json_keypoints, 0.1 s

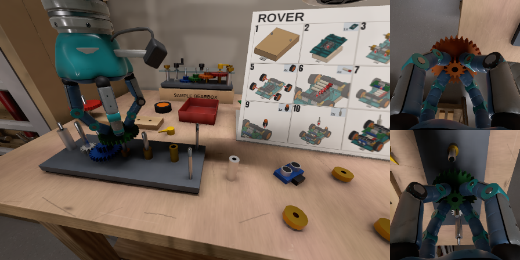R 383 104 84, 1 1 -100, -45 89 0, 18, tips 0 -16 122, 16 0 122, 0 16 123, -16 0 123. L 417 388 154, 0 0 -100, 61 -80 0, 19, tips 0 16 123, 16 0 123, 0 -16 123, -16 0 122. Base. Head -5 31. Camera 167 -8 197, 85 -8 -52, -9 -100 0
{"right": {"points": [382.2, 103.8, 203.8, 391.9, 87.4, 83.8, 374.6, 121.6, 83.8], "thumb": [0.0, -16.0, 122.3], "index": [16.1, 0.0, 122.3], "middle": [0.0, 15.8, 122.7], "ring": [-15.7, 0.0, 123.0]}, "left": {"points": [416.7, 387.9, 274.0, 428.5, 372.7, 154.0, 404.9, 403.7, 154.1], "thumb": [0.0, 16.4, 122.7], "index": [16.3, 0.0, 122.8], "middle": [0.0, -15.9, 122.6], "ring": [-16.3, 0.0, 122.4]}, "base": [0.0, 0.0, 0.000], "head": [-0.089, 0.542]}

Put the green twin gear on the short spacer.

{"right": {"points": [382.9, 103.8, 197.0, 389.5, 93.9, 77.0, 378.7, 115.2, 77.0], "thumb": [-1.0, -1.1, 114.3], "index": [-3.9, 0.0, 111.1], "middle": [-5.0, -7.2, 108.7], "ring": [10.3, 0.0, 107.0]}, "left": {"points": [416.6, 387.8, 273.9, 424.0, 378.4, 153.9, 409.3, 397.8, 153.9], "thumb": [1.0, 6.4, 117.7], "index": [0.3, -2.0, 114.8], "middle": [5.0, 3.1, 112.6], "ring": [-2.3, -6.0, 115.4]}, "base": [0.1, 0.0, 0.000], "head": [-0.086, 0.542]}
